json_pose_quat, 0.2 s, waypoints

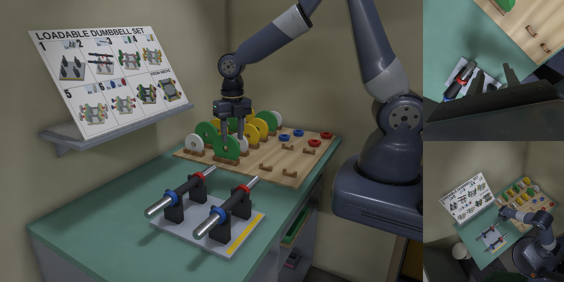R 479 107 180, 0 0 -100, -54 -84 0, 44. Base. Camera 29 863 517, 53 -76 -37, -83 -56 -3
{"arm": {"position": [0.479, 0.107, 0.180], "rotation": [0.001, -0.959, 0.284, -0.001], "gripper": 0.044}, "base": [0.000, 0.000, 0.000]}

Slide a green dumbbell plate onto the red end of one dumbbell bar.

{"arm": {"position": [0.526, 0.054, 0.180], "rotation": [0.001, -0.988, 0.157, -0.003], "gripper": 0.047}, "base": [0.000, -0.001, -0.001]}
